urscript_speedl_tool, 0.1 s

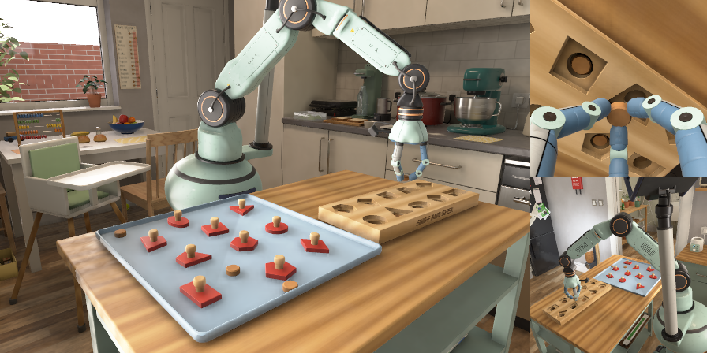R 375 261 979, 0 100 0, 76 0 65, 20, tips 0 -17 146, 15 9 146, -16 9 146. Base. Camera 1224, 0 26 97, 100 0 0

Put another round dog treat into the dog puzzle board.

speedl(in_tool([0.000, 0.068, 0.045, 0.03, 0.01, -0.04]), a=5)
rq_move(246)
set_thumb([0.000, 0.000, 0.000])
set_index([0.000, 0.000, 0.000])
set_middle([0.000, 0.000, 0.000])
set_base([0.000, 0.000, 0.00])
